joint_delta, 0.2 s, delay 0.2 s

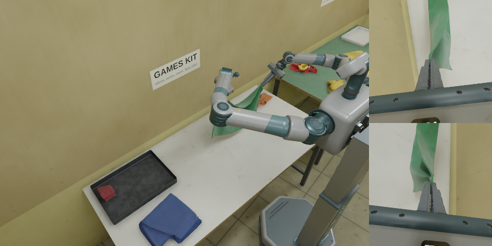R joints 70 50 -72 98 88 -58 -51, 696 -201 373, 30 52 -80, 95 -5 32, 3. L joints 104 47 -100 101 92 -68 -36, 690 226 489, 31 -21 -93, -95 -2 -31, 3. Torso joints 945. Base. Camera -313 1221 1625, 59 -40 -70, -61 -79 -6

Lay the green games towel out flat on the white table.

R539500482493457444471501 L432528490483476594398497 B500500500
